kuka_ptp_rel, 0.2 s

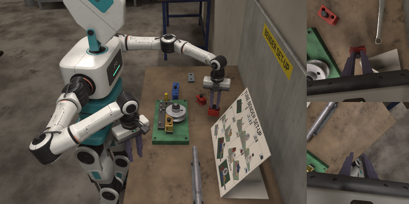R joints 101 86 -81 122 -79 106 -97, 331 -390 210, 0 0 -100, -71 -70 0, 30. L joints 92 6 -98 40 -82 86 -61, 622 109 99, 0 0 -100, 100 -8 0, 18. Torso joints 404. Base. Camera 602 -1100 1038, -20 77 -60, 98 21 -6

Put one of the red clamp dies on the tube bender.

R: PTP_REL {A1 0.02, A2 0.09, A3 0.02, A4 0.09, A5 0.02, A6 0.00, A7 0.00}
L: PTP_REL {A1 1.33, A2 0.61, A3 0.44, A4 1.58, A5 0.25, A6 1.21, A7 -2.31}
L: GRIP(0.3)
